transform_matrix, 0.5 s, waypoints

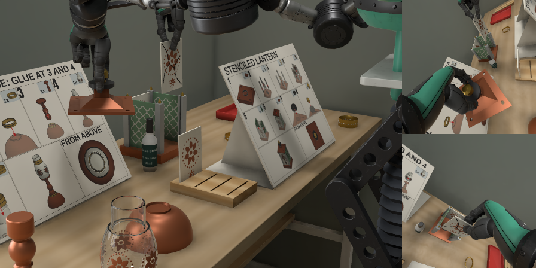R 580 -87 290, 0 0 -100, 99 -10 0, 0, tips 15 39 125, 24 51 126, 7 52 125, -10 42 56, -22 42 51. L 558 231 259, 0 0 -100, -58 82 0, 44, tips 15 -16 124, 24 -75 125, 7 -74 125, -10 -43 56, -22 -42 51. Camera -162 1192 525, 43 -85 -30, -89 -46 2
right matrix: 0.103 0.995 -0.004 0.580 0.995 -0.103 0.001 -0.087 0.001 -0.004 -1.000 0.290; gripper: 0.000; thumb: 0.015 0.039 0.125; index: 0.024 0.051 0.126; middle: 0.007 0.052 0.125; ring: -0.010 0.042 0.056; little: -0.022 0.042 0.051
left matrix: -0.818 -0.575 -0.002 0.558 -0.575 0.818 0.000 0.231 0.002 0.001 -1.000 0.259; gripper: 0.044; thumb: 0.015 -0.016 0.124; index: 0.024 -0.075 0.125; middle: 0.007 -0.074 0.125; ring: -0.010 -0.043 0.056; little: -0.022 -0.042 0.051

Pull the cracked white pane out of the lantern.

right matrix: 0.102 0.995 -0.004 0.580 0.995 -0.102 0.001 -0.086 0.001 -0.004 -1.000 0.293; thumb: 0.019 0.060 0.116; index: 0.021 0.041 0.122; middle: 0.005 0.042 0.120; ring: -0.011 0.043 0.056; little: -0.022 0.042 0.050
left matrix: -0.818 -0.575 -0.002 0.558 -0.575 0.818 0.000 0.231 0.001 0.001 -1.000 0.260; gripper: 0.029; thumb: 0.016 -0.043 0.118; index: 0.022 -0.062 0.123; middle: 0.007 -0.060 0.120; little: -0.021 -0.041 0.051
